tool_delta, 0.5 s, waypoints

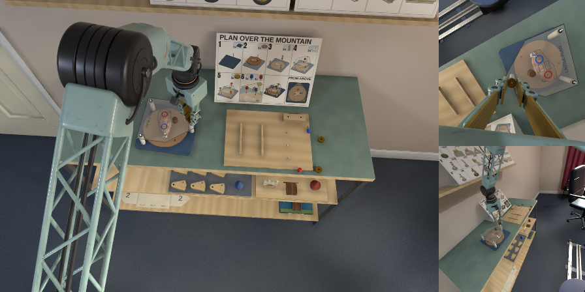R -100 1085 683, 0 100 0, -78 0 62, 25. Base. Camera 2021, 1 89 46, 100 -1 0

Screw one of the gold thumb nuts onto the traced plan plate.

R500500503500500500492 B500500500
